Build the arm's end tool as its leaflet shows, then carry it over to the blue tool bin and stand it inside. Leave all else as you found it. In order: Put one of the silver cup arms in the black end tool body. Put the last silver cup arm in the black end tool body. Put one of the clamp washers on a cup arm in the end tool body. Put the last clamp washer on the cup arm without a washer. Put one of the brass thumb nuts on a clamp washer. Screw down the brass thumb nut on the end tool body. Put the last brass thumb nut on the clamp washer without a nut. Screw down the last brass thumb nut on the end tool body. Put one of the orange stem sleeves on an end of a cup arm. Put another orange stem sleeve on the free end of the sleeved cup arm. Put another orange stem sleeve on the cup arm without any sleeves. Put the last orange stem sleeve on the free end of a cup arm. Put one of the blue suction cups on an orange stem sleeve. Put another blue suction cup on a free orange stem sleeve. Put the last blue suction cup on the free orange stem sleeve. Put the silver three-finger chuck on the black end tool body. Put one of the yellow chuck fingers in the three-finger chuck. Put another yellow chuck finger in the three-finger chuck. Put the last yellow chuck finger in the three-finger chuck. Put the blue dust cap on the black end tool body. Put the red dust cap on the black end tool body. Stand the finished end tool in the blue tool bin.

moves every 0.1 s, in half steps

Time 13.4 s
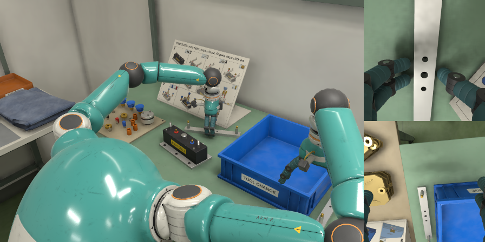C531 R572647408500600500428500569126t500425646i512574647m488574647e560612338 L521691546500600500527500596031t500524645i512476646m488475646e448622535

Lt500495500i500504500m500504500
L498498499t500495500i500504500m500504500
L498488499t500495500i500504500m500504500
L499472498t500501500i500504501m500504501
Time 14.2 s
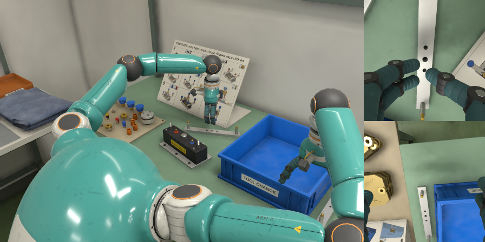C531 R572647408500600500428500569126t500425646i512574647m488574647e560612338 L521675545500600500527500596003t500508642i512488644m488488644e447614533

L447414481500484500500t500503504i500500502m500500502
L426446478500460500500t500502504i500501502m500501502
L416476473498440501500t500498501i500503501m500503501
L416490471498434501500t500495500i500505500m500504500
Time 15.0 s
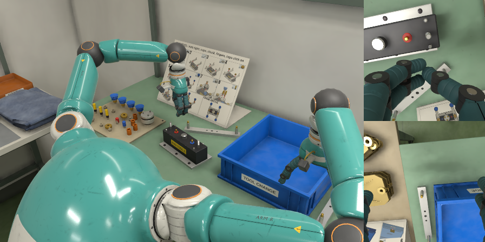C531 R572647408500600500428500569126t500425646i512574647m488574647e560612338 L488661534501600500454500589000t500505645i512494647m488494647e413602537

L456494483498468501500t500475484i500520489m500520489
L475498490500480500500t500472480i500523486m500522487
L486498495501490502500t500477484i500520488m500519489
Lt500479485
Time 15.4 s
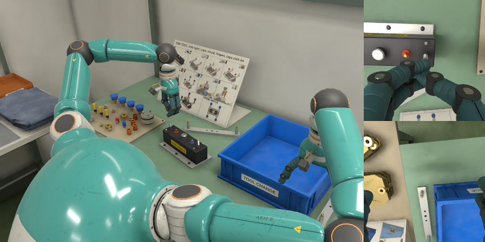C531 R572647408500600500428500569126t500425646i512574647m488574647e560612338 L481660531500600501439500579000t500498642i512500644m488499644e406601536

L500500500t500479485i500518489m500518489
hold
Lm500518490
hold
hold
Li500518490
Lt500480486
Lm500517490
Lt500481487i500517491m500516491
hold
Lt500482488i500516491
Lt500483489i500515492m500514493
hold
Lt500484490i500514493m500513493
Lt500486491i500513493m500513493
Li500512493m500512493
Lt500486491
Li500513493
Lt500484489i500514492m500514492
Li500515492
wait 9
L512506505500508500500t500486491i500512493m500512494
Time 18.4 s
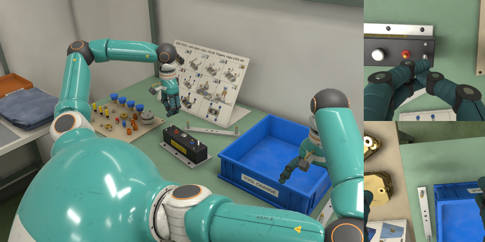C531 R572647408500600500428500569126t500425646i512574647m488574647e560612338 L481660531500600500439500579000t500498642i512499645m488499644e407601536

L528512511500518500500t500501498i500499498m500499499
L544520517500530500500t500521503i500482502m500481502
L556526522500538500500t500531504i500476502m500478502
L564532524500546500500t500528504m500479502
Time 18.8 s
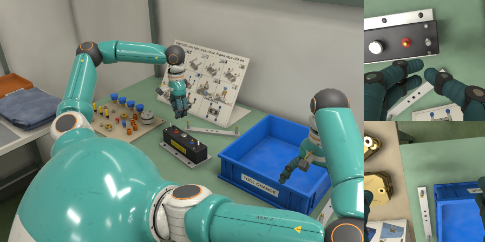C531 R572647408500600500428500569126t500425646i512574647m488574647e560612338 L490664535500600500457500590012t500515644i512486646m488485646e415603537

L571536524499550498500t500516501i500484501m500485501
L575536525499550498500i500491500e574520497
L578534527500550500500m500495500
L578532527502550499500
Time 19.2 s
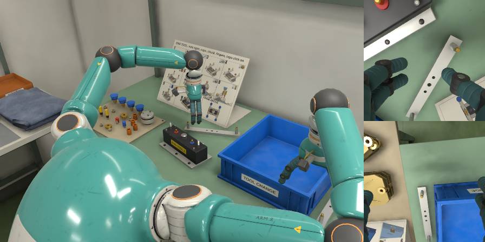C531 R572647408500600500428500569126t500425646i512574647m488574647e560612338 L506672541499600499493501600043t500531646i512471647m488471647e432608537

L574530528501546498500
L560524521499538498500
L543518513502528499500
L527512507502518499500
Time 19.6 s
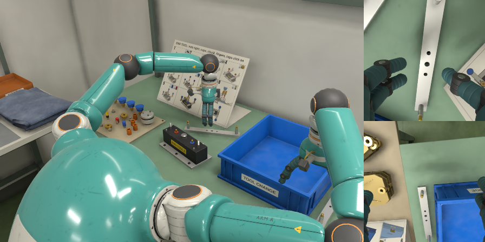C531 R572647408500600500428500569126t500425646i512574647m488574647e560612338 L519677545500600499522501598044t500531646i512470647m488470647e446614534

L516508504502510499500
hold
hold
hold
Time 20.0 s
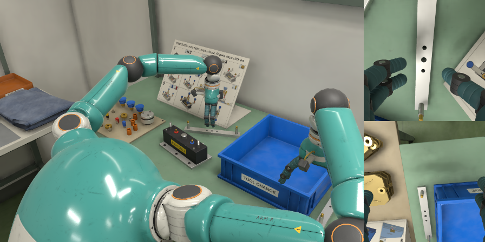C531 R572647408500600500428500569126t500425646i512574647m488574647e560612338 L521679546500600500526500596044t500531646i512470647m488470647e448616533

L500508500
L500518500
L498532499499502498500
L498540499
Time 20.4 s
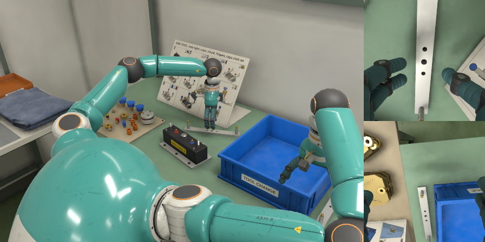C531 R572647408500600500428500569126t500425646i512574647m488574647e560612338 L521682545500600500527500596044t500531646i512470647m488470647e447617534

L498540499
L499534498
L500526500
L502514501
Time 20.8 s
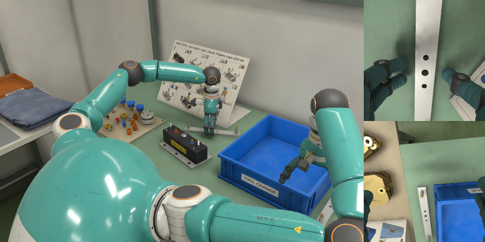C531 R572647408500600500428500569126t500425646i512574647m488574647e560612338 L521690545501600500527500596044t500531646i512470647m488470647e447621535

hold
L500502500
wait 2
Lt500496500i500504500m500504500
Lt500495500i500505500m500505500
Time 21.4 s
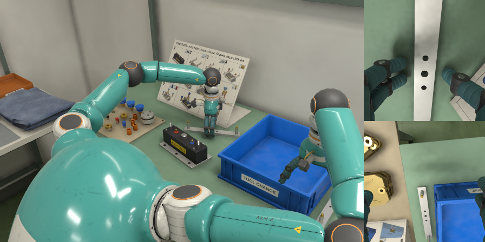C531 R572647408500600500428500569126t500425646i512574647m488574647e560612338 L521691545501600500527500596043t500531646i512470647m488470647e448621535

Lt500495500i500505500m500505500
Lt500495500i500505500m500505500
Lt500495500i500505500m500505500
Lt500495500i500505500m500505500
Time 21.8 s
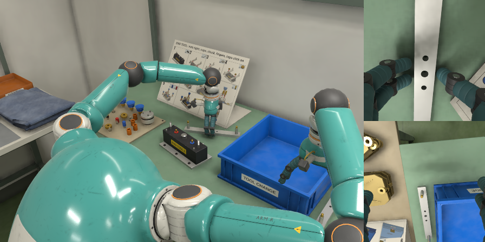C531 R572647408500600500428500569126t500425646i512574647m488574647e560612338 L521691545501600500527500596031t500524645i512476647m488476647e448621535

Lt500495500i500505500m500505500
Lt500495500i500505500m500505500
Lt500501500i500505500m500502500
Lt500488495i500509497m500509497
Lt500476489i500517493m500518493
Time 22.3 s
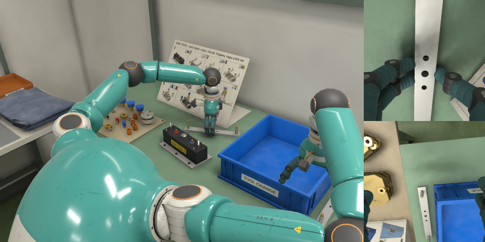C531 R572647408500600500428500569126t500425646i512574647m488574647e560612338 L521691545501600500527500596021t500520645i512482647m488482647e448621535

Lt500467482i500524489m500524489
Lt500469483
Lt500469483i500524489m500525489
Lt500470484
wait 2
L500494500
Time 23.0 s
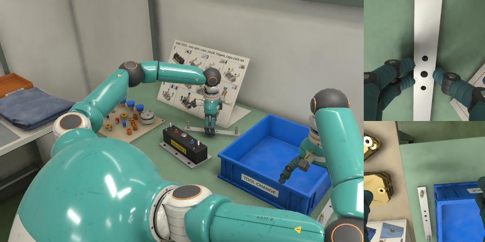C531 R572647408500600500428500569126t500425646i512574647m488574647e560612338 L521691545501600500527500596019t500518645i512482646m488482646e448621535

L499488498
L499482498
L499480498
L502470499
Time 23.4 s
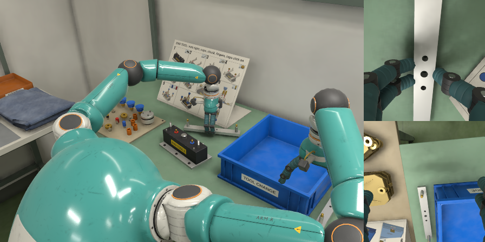C531 R572647408500600500428500569126t500425646i512574647m488574647e560612338 L521688545501600500527500596019t500518645i512482647m488482646e447620535

L502456499
L500436500
L495422497500498500500
L474420488500490500500
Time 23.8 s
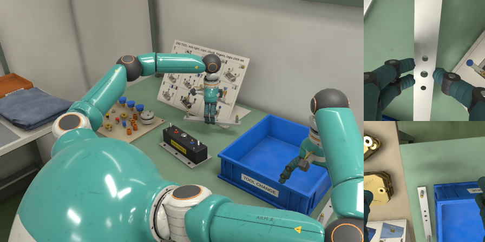C531 R572647408500600500428500569126t500425646i512574647m488574647e560612338 L521675545501600500527500596019t500518645i512482647m488482646e446614534

L447428481498480501500e444452507
L425448475498460501500e425454512
L412468472501440502500
L407482469501432502500
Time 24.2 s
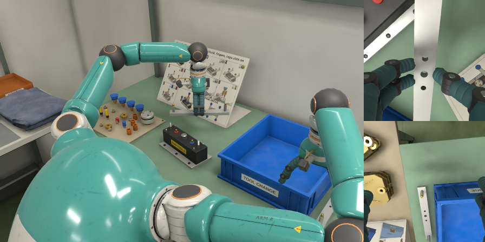C531 R572647408500600500428500569126t500425646i512574647m488574647e560612338 L506663540501600500498500600019t500518645i512482647m488482646e431605536

L408486467498430501500
L412488464498432501500
L418488466499438502500
L435496474499452502500
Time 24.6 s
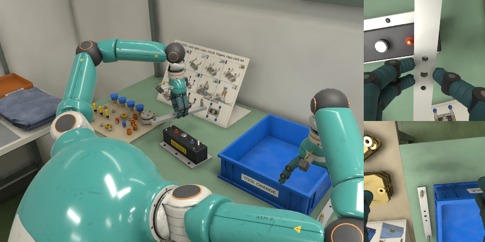C531 R572647408500600500428500569126t500425646i512574647m488574647e560612338 L487661532501600500450500587019t500518645i512482647m488482646e412601537

L454504483498468501500
L478510494498484501500
L494512500
L500508500t500470485i500525488
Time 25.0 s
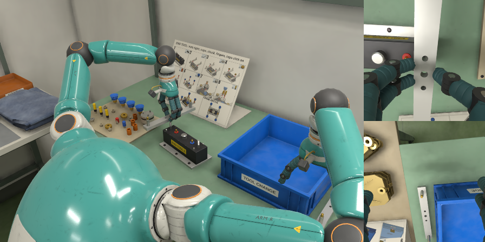C531 R572647408500600500428500569126t500425646i512574647m488574647e560612338 L481663530500600500438501578019t500518645i512482647m488482646e406602537

hold
hold
hold
L499500502
L499504504499498498500
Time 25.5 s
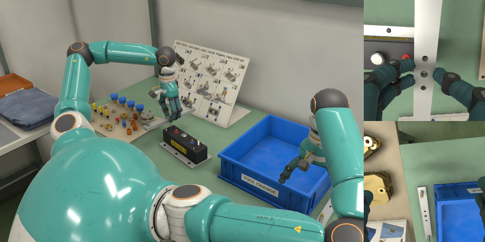C531 R572647408500600500428500569126t500425646i512574647m488574647e560612338 L481663530500600499438501578019t500518645i512482646m488482646e406602537

L499508504
L499508502e496498499
L499508502e498498499
L499508502e498502501
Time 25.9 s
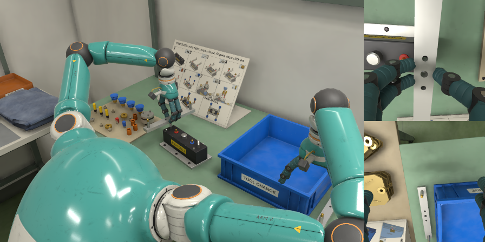C531 R572647408500600500428500569126t500425646i512574647m488574647e560612338 L480665531501600499437501578019t500518645i512482646m488482646e405602537

L500510500e498502501
L500508500
L500510500
L500510500
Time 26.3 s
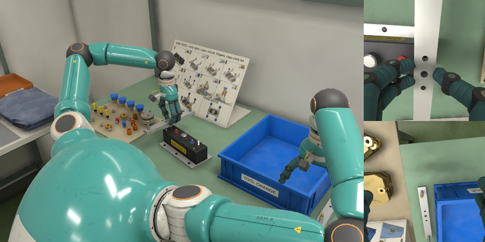C531 R572647408500600500428500569126t500425646i512574647m488574647e560612338 L480667531501600499437501578019t500518645i512482646m488482646e405603537

L500510500
L498510499
L498510499
L500510500
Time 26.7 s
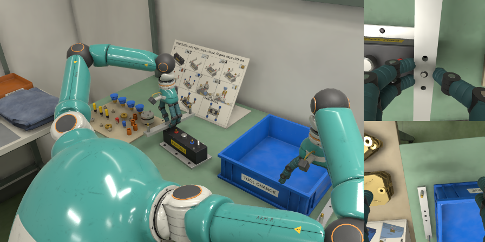C531 R572647408500600500428500569126t500425646i512574647m488574647e560612338 L480670531501600499437501578019t500518645i512482646m488482646e405604537

L500510500
L498510501
L498508501
L499510502
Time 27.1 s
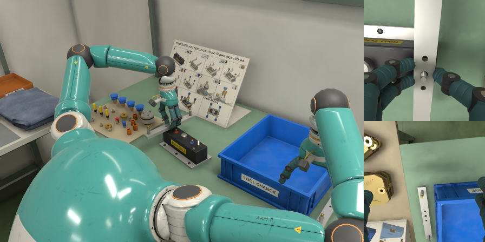C531 R572647408500600500428500569126t500425646i512574647m488574647e560612338 L480672531501600499437501578019t500518645i512482646m488482646e405605538

L498510501
L498508501
hold
hold
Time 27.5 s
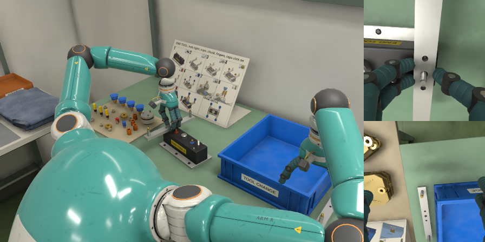C531 R572647408500600500428500569126t500425646i512574647m488574647e560612338 L480674531501600499437501578019t500518645i512482646m488482646e405605538

R502500501 Lt500472487m500524489
R515506510 L498500501t500486495i500512496m500512496
R532514520500498500500 Lt500500499i500500501m500500501
R554522533500496500500 L498500501498500501500t500501500i500498500m500498500
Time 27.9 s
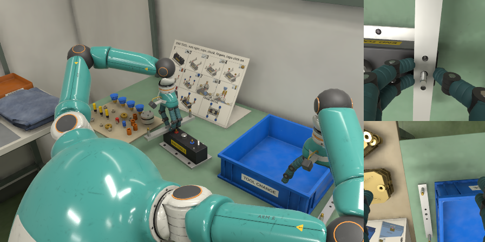C531 R574648409500600500428500569126t500425646i512574647m488574647e562613340 L480674531501600499437501578020t500519645i512481647m488481647e405605538

R574530544500496500500 L498498501t500502500i500498500m500498500
R591536552500496500500 L500482500t500503500i500497499m500497499
R600538558501496498500 L498464501500504500500
R603538559501494498500 L486450504500518500500
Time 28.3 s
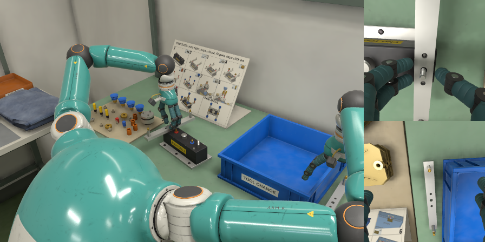C531 R594656421499600500425499566126t500425646i512574647m488574647e570618353 L480670531501600498438502579028t500523645i512478647m488477647e405604537

R599536558e532522580 L469446506500534500500t500501500
R579530547499496498500 L445454513502550499500t500501500i500499500
R559520534 L426466516501562502500t500501500
R536512519 L415468516501568502500
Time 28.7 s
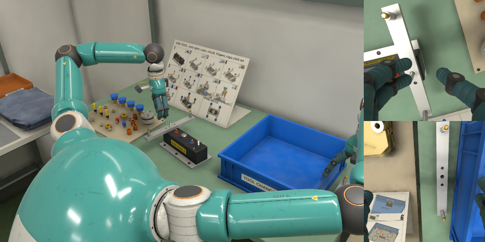C531 R612662431499600500423499564126t500425646i512574647m488574647e576623369 L468660534501600499469501595030t500524645i512476647m488477646e393605535

R521506509 L417468514500568500500t500501500
R509502504 L417470514500568500500
L417472516501568502500
L418472518501568502500
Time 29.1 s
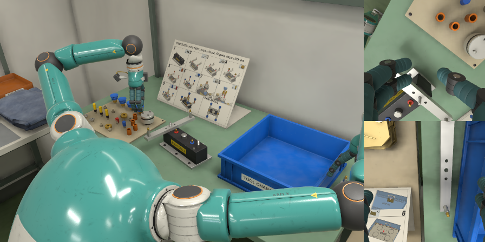C531 R614663432500600500423500564126t500425646i512574647m488574647e576623371 L450653537500600499520501598031t500525645i512476647m488477646e377609530

L420470519501566502500
L434476516501556502500
L449482510500542500500
L466488505500528500500
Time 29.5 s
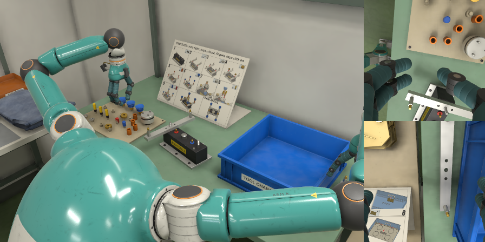C531 R614663432500600500423500564126t500425646i512574647m488574647e576623371 L436649540500600499555501583031t500525645i512476647m488477646e366613525

L480492503502518501500
L490498503
L498500501500502500500
hold
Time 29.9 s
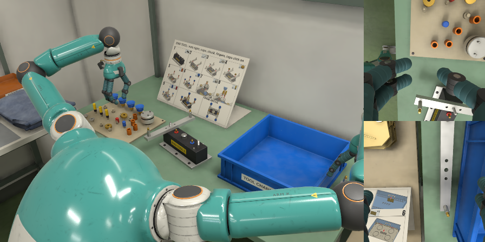C531 R614663432500600500423500564126t500425646i512574647m488574647e576623371 L432647541500600500565500576031t500525645i512476647m488477646e364613524

hold
R500512500
R502528499
R502548499
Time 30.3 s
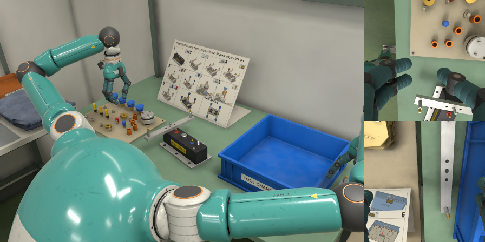C531 R614666432500600500423500564126t500425646i512574647m488574647e576624370 L433647541500600500565500576031t500525645i512476647m488477646e364613524

R500564500
R500578500500498500500
R501582498
R501570498
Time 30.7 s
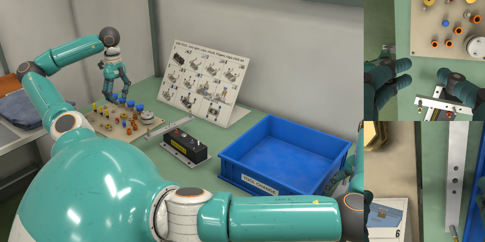C531 R615682432500600500423500564126t500425646i512574647m488574647e577630368 L433647541500600500565500576031t500525645i512476647m488477646e364613524

R499550498
R500532500
R500518500
R500508500
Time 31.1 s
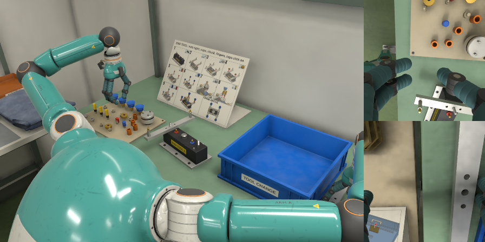C531 R615690432500600500423500563126t500425646i512574647m488574647e577632368 L433647540500600500565500576031t500525645i512476647m488477646e364613524

hold
R507500494
R514500490
R517500487e499494498
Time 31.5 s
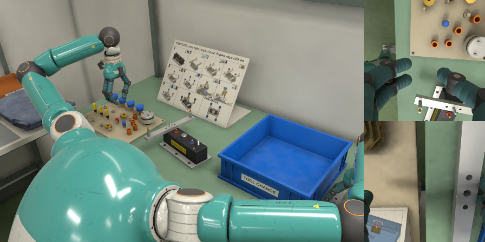C531 R616690431500600500423500563126t500425646i512574647m488574647e577632367 L433647541500600500564500576031t500525645i512476647m488477646e364613524

R515500486e499492498
R517498485
R517498485
R510502491
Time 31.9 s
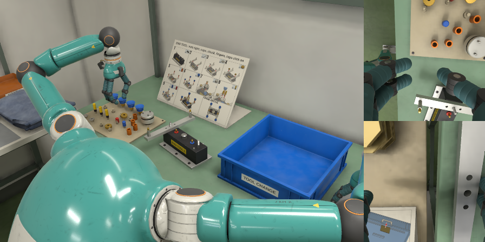C531 R619690428500600500423500563126t500425646i512575646m488575646e577632367 L433647541500600500564500576031t500525645i512476647m488477646e364613524

R503498495
R500492500
R499484502
R497478503
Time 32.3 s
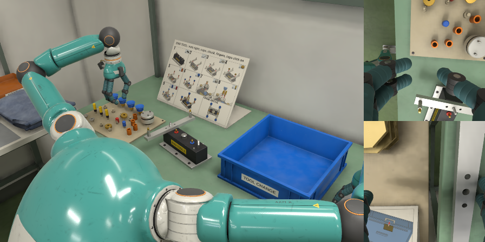C531 R620689428500600500423500564126t500425646i512574646m488574646e577631367 L433647540500600500565500576031t500525645i512476647m488477646e364613524

R497476503
hold
R500496500
hold
hold
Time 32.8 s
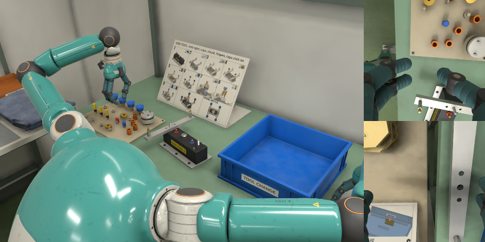C531 R619685428500600500423500563126t500425646i512574646m488574646e577630367 L433647540500600500565500576031t500525645i512476647m488477646e364613524

R501492502t500508500i500491500m500491500
R501486502t500512500i500488500m500488500
R499488504t500511500i500489500m500489500
R495496505t500508500i500489500m500489500
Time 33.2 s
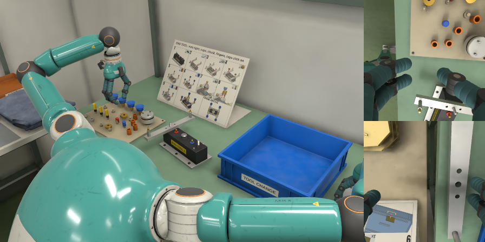C531 R619683428500600500423500563109t500436646i512563647m488563647e577630367 L433647540500600500565500576031t500525645i512476647m488477646e364613524

R488500509t500507500i500489500m500489500
R485502512t500506500i500489500m500489500
R483502515t500506500i500489500m500489500
R482502517t500506500i500489500m500489500
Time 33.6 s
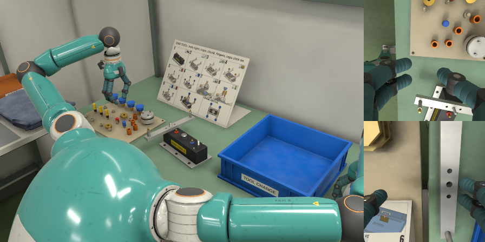C531 R617684431500600500423500564088t500444646i512549647m488549647e577630368 L433647540500600500565500576031t500525645i512476647m488477646e364613524

R480504518500498500500t500507500i500489500m500489500
R479510516t500508500i500495500m500495500
R485518512t500509500i500495500m500495500
R492522508t500509500i500496500m500496500
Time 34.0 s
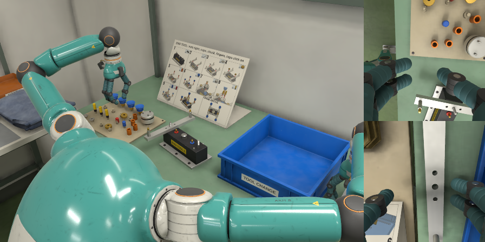C531 R613686434500600500422500563070t500453646i512540647m488540647e577631369 L433647541500600500565500576031t500525645i512476647m488477646e364613524

R497522505t500504500i500500499m500500499
R501520502t500506499i500492499m500492499
R500516500t500503499i500499500m500499500
R501510498t500508499i500494500m500494500
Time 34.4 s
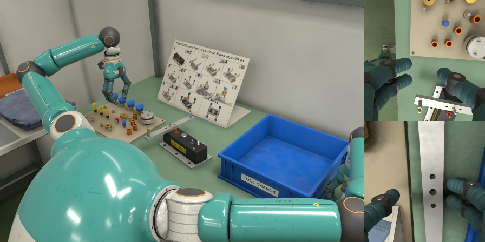C531 R612690435500600500422500563057t500461645i512535646m488535646e577632369 L433647541500600500565500576031t500525645i512476647m488477646e364613524

Rt500501500i500502500m500502500
Ri500502500m500502500
R500500500
hold
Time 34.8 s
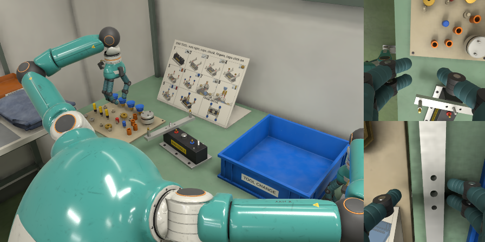C531 R612691435500600500422500563057t500462645i512536646m488536646e577633369 L433647540500600500565500576031t500525645i512476647m488477646e364613524

Rt500504500i500496500m500496500
Rt500505500i500495500m500495500
Rt500505500i500495500m500495500
Rt500505500i500495500m500495500
Rt500505500i500495500m500495500
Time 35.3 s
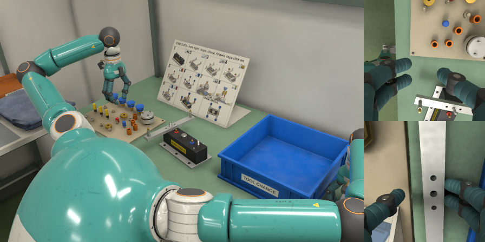C531 R612691435500600500422500563047t500467646i512532646m488532646e577633369 L433647541500600500564500576031t500525645i512476647m488477646e364613524

Rt500505500i500495500m500501500
Rt500505500i500495500m500502500
Rt500505500i500501500
Rt500505500i500501500
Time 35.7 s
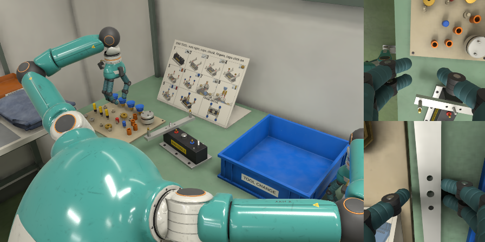C531 R612691435500600500422500563040t500473646i512528647m488531646e577633369 L433647541500600500565500576031t500525645i512476647m488477646e364613524

Rt500505500
Rt500505500
Rt500505500
Rt500505500
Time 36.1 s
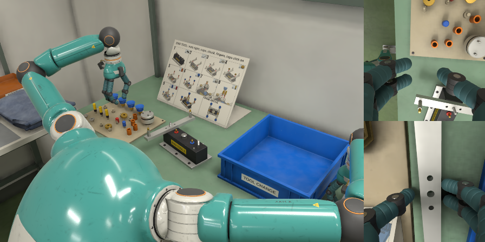C531 R612691435500600500422500563033t500480645i512529647m488532646e577633369 L433647540500600500565500576031t500525645i512476647m488477646e364613524

Rt500505500
Rt500505500
Rt500505500
Rt500505500
